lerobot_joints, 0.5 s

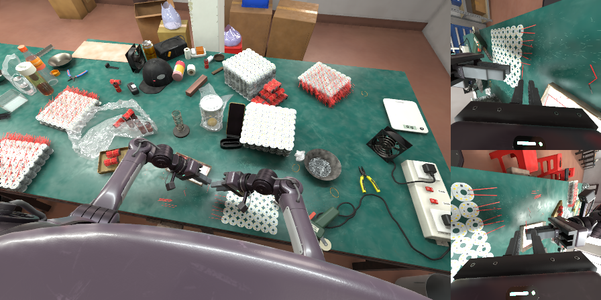R joints 5 -7 -9 67 -64 -39 66, 398 108 838, 0 79 -62, 0 62 79, 22. L joints 11 19 -1 59 -83 -26 67, 421 155 813, 0 -71 -71, 0 71 -71, 10. Torso joints 870. Base. Head 12 58. Camera 122 16 1567, 52 11 -85, 21 -98 0
{"right_j1.pos": 4.6, "right_j2.pos": -7.4, "right_j3.pos": -8.6, "right_j4.pos": 66.6, "right_j5.pos": -64.1, "right_j6.pos": -39.1, "right_j7.pos": 65.6, "right_grip.pos": 20, "left_j1.pos": 11.2, "left_j2.pos": 18.7, "left_j3.pos": -0.9, "left_j4.pos": 59.4, "left_j5.pos": -82.6, "left_j6.pos": -25.8, "left_j7.pos": 67.3, "left_grip.pos": 9, "t1.pos": 870.1, "forward.pos": 0.0, "left.pos": 0.0, "turn_left.pos": 0.0, "pan.pos": 12.0, "tilt.pos": 57.9}

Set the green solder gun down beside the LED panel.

{"right_j1.pos": 7.4, "right_j2.pos": -8.8, "right_j3.pos": -11.9, "right_j4.pos": 58.5, "right_j5.pos": -57.3, "right_j6.pos": -35.7, "right_j7.pos": 60.5, "right_grip.pos": 20, "left_j1.pos": 11.1, "left_j2.pos": 18.7, "left_j3.pos": -0.9, "left_j4.pos": 59.5, "left_j5.pos": -82.6, "left_j6.pos": -25.8, "left_j7.pos": 67.3, "left_grip.pos": 9, "t1.pos": 870.2, "forward.pos": 0.0, "left.pos": 0.0, "turn_left.pos": 0.0, "pan.pos": 11.9, "tilt.pos": 57.9}
